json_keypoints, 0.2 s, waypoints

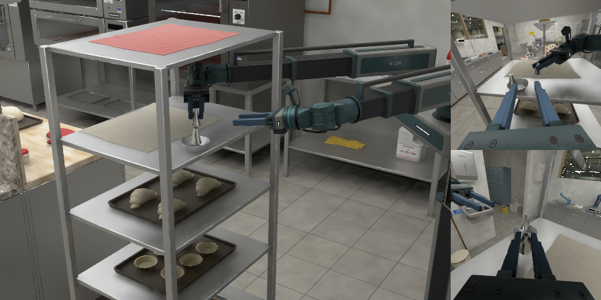R 887 143 1387, 14 96 -25, 99 -14 0, 20. L 775 269 1408, 83 -53 -17, -54 -84 0, 35. Camera 1069 1814 1954, -15 -91 -38, -99 16 -1
{"right": {"points": [870.1, 27.7, 1417.5, 867.2, 145.5, 1387.4, 906.3, 139.8, 1387.3]}, "left": {"points": [674.8, 332.1, 1427.6, 759.8, 245.3, 1407.5, 789.5, 291.9, 1407.5]}}

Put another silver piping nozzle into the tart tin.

{"right": {"points": [887.1, 70.9, 1416.4, 881.0, 187.7, 1385.8, 910.9, 185.4, 1385.7]}, "left": {"points": [675.3, 333.2, 1427.6, 760.1, 246.3, 1407.4, 789.8, 292.9, 1407.4]}}
